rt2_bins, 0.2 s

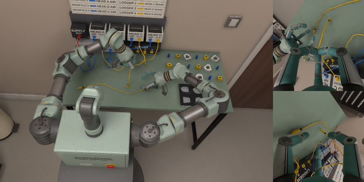R 460 -221 944, 7 76 -65, 6 64 76, 60, tips 0 -38 146, 33 19 146, -32 19 146. L 506 -135 1053, 0 -42 -91, 9 90 -42, 0, tips 0 6 134, 7 -5 134, -4 -3 133. Base. Camera -284 -134 2035, 53 -3 -85, 2 -100 5

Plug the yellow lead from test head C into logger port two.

0 128 122 128 128 128 128 148 128 128 128 128 128 128 128 128 128 128 116 128 128 128 128 231 128 128 128 128 128 128 128 128 128 128 128 128
